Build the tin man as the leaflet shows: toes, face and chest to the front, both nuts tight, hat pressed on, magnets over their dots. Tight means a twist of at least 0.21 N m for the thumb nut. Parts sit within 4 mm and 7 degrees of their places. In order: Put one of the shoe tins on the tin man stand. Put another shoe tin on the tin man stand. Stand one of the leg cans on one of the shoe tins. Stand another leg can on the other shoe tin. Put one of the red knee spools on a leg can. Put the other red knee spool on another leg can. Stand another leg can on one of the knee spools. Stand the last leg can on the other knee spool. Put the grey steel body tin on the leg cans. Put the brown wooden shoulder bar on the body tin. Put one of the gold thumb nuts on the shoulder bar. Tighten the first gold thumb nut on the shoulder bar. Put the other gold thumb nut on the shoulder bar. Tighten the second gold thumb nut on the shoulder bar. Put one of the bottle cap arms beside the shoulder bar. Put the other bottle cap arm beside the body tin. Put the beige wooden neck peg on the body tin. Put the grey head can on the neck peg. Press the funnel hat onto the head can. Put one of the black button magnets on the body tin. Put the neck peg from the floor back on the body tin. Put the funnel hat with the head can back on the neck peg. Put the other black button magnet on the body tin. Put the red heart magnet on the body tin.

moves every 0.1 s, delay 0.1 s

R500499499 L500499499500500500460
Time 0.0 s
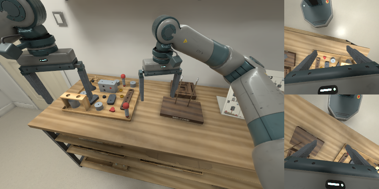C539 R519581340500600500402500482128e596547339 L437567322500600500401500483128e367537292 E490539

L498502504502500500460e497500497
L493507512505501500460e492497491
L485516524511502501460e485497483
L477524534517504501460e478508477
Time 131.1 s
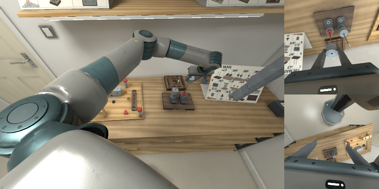C550 R575555282482598509408480534128e650522231 L587636392502588547400500503048e502557362 E536551

L497550500
L497552501
L497551501
L497548501
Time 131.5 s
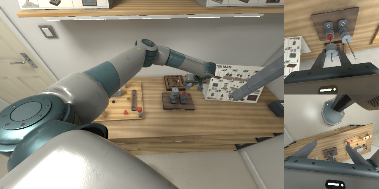C550 R575555282482598509408480534128e649522231 L587653392502588547400500503048e503567359 E536551

L497540501
L497532500
L498522501
L498515501
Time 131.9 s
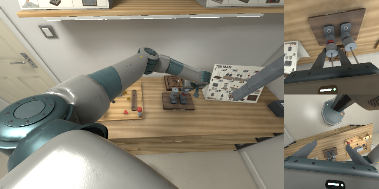C550 R575555282482598509408480534128e649522231 L587664392502588547400500503048e505573356 E536551

L498508501
hold
hold
hold
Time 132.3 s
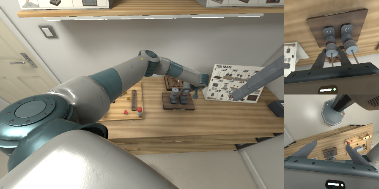C550 R575555282482598509408480534128e650522232 L587666392502588547400500503048e506575356 E536551

L497500501500500500514
L497500501500500500512
hold
hold
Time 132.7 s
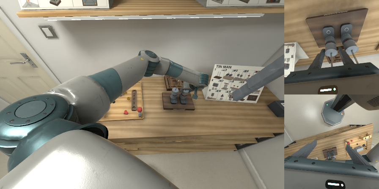C550 R575555282482598509408480534128e650522231 L586667392502588547400500503060e506575356 E536551

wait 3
L499498488
L498498476
L495497463
L491496457500500500514
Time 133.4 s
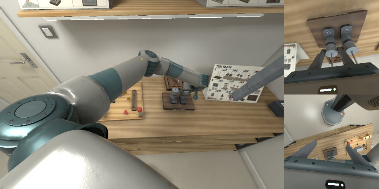C551 R575555282482598509408480534128e650522231 L586666388502588547400500503060e505575356 E536551

L482493462
L471491472500499500500
L455488488500498500500
L442485499499496500500
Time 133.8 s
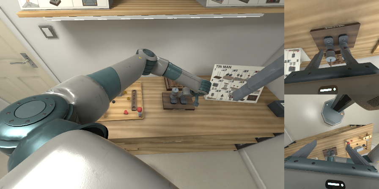C550 R575555282482598509408480534128e649522231 L581665377502588547400500503074e499573360 E536551

L433483507499495499500
L429483510498493499500
L426485511497491498500
L426485512497489498500
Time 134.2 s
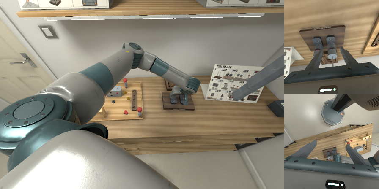C550 R575555282482598509408480534128e650522231 L561660378501588547400502498074e480569367 E536551

L426487512496487497500
L426489511496485497500
L425491511496482497500
L425493511495480496500
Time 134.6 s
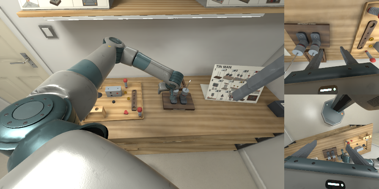C550 R575555282482598509408480534128e650522231 L537656382498590543402505483074e457566371 E536551

L425494512495478495500
L426496512494476495500
L426498512494473494500
L427500512493471494500
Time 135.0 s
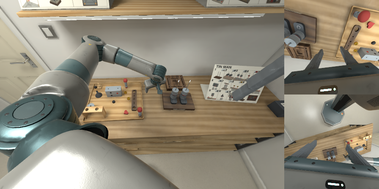C550 R575555282482598509408480534128e650522231 L514654386493593537409509460074e435564369 E536551

L427502512492468493500e438492484
L428502513492467492500
L428504513492465492500
L429506513492464492500
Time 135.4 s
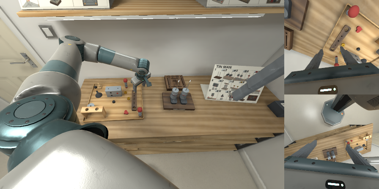C550 R575555282482598509408480534128e650522231 L490655391490596525429511430074e414562363 E536551

L430508513492463491500
L431510513492463491500
L432511514492465491500
L432512515492467492500
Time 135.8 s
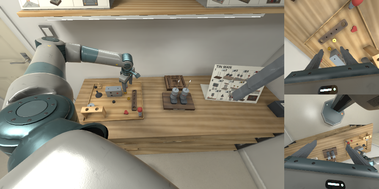C550 R575555282482598509408480534128e650522231 L468658395492599512465509407074e398560354 E536551

L436514517493469493500
L441517518494472494500
L452519517496479495500
L465518516498487497500
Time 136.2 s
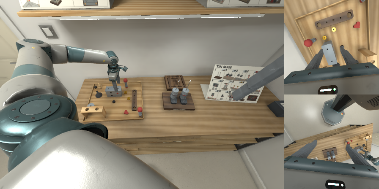C550 R576555282482598509408480534128e651522231 L448664401498600502498502400074e390559349 E536551

L479515512499494499500
L488511508
hold
L498502501
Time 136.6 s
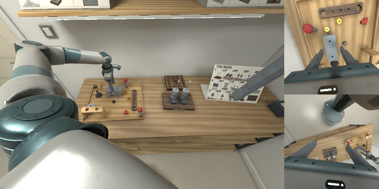C551 R576555282482598509408480534128e651522231 L440669405499600500506500400074e390561348 E536551

hold
hold
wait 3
L502498498
hold
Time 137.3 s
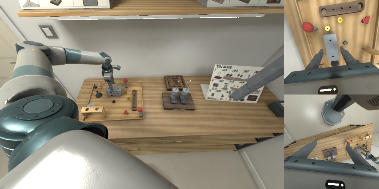C550 R576555282482598509408480534128e651522231 L440669405499600500506500400074e390561349 E536551

hold
hold
hold
L500509499e506503504
L500519499e509504506
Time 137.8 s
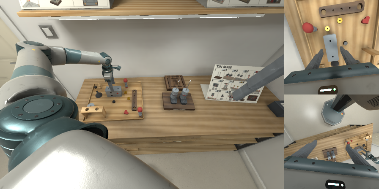C550 R576555282482598509408480534128e651522231 L440669405499600500506500400074e391561349 E536551

L500527498
L500529498
L500524498
L500518498
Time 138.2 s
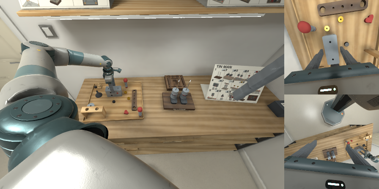C551 R576555282482598509408480534128e651522231 L440677405499600500506500400074e394563351 E536551

hold
hold
L500500498
hold
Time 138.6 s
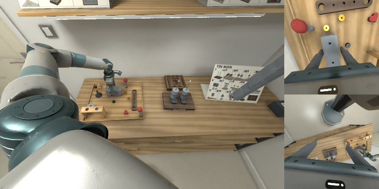C550 R576555282482598509408480534128e651522231 L440681405499600500506500400074e395564351 E536551

L500499498500500500472
L500499499
hold
hold
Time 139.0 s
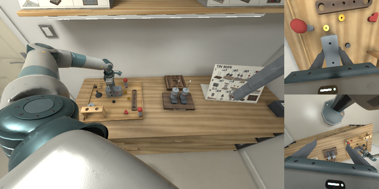C550 R576555282482598509408480534128e651522231 L440681405499600500506500400055e395564351 E536551

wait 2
L507490498
L515481496
L528468493
L538458490
